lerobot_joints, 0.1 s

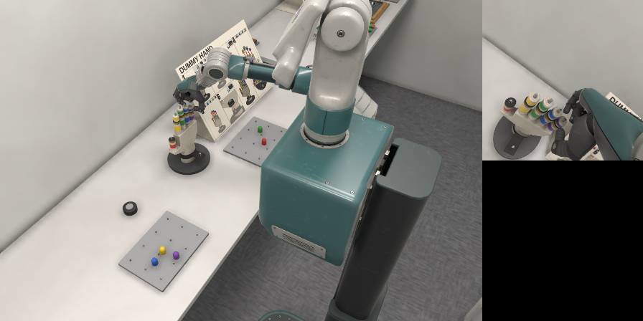R joints 32 57 -31 97 47 -64 27, 586 -327 961, 1 1 -100, 100 -3 1, 17, tips 17 24 106, 17 70 108, 6 43 73, -10 40 64, -22 39 56. Torso joints 776. Base. Camera -84 516 1809, 35 -61 -71, -87 -50 0
{"j1.pos": 32.0, "j2.pos": 57.0, "j3.pos": -31.1, "j4.pos": 97.3, "j5.pos": 47.2, "j6.pos": -63.9, "j7.pos": 27.2, "grip.pos": 18, "thumb_x.pos": 16.6, "thumb_y.pos": 24.3, "thumb_z.pos": 106.4, "index_x.pos": 17.4, "index_y.pos": 69.6, "index_z.pos": 107.6, "middle_x.pos": 6.2, "middle_y.pos": 43.4, "middle_z.pos": 72.6, "ring_x.pos": -9.8, "ring_y.pos": 40.2, "ring_z.pos": 64.1, "little_x.pos": -21.7, "little_y.pos": 39.0, "little_z.pos": 56.3, "t1.pos": 775.5, "forward.pos": 0.0, "left.pos": 0.0, "turn_left.pos": 0.0}

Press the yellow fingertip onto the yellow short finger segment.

{"j1.pos": 32.0, "j2.pos": 57.0, "j3.pos": -31.1, "j4.pos": 97.3, "j5.pos": 47.2, "j6.pos": -63.9, "j7.pos": 27.2, "grip.pos": 18, "thumb_x.pos": 16.5, "thumb_y.pos": 24.3, "thumb_z.pos": 106.4, "index_x.pos": 17.1, "index_y.pos": 70.2, "index_z.pos": 107.4, "middle_x.pos": 6.2, "middle_y.pos": 43.6, "middle_z.pos": 73.7, "ring_x.pos": -10.0, "ring_y.pos": 39.9, "ring_z.pos": 66.0, "little_x.pos": -21.1, "little_y.pos": 38.9, "little_z.pos": 59.4, "t1.pos": 775.5, "forward.pos": 0.1, "left.pos": -0.1, "turn_left.pos": 0.0}
